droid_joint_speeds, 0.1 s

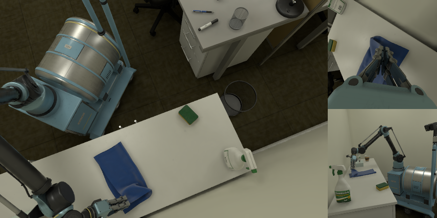R joints -58 27 125 39 75 -14, 521 723 81, -40 54 -75, 79 -21 -57, 2. Camera 276 811 1099, -22 -9 -97, -40 92 0

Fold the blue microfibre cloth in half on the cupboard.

[0.17, 0.23, 0.19, 0.28, 0.08, -0.01, 0.98]
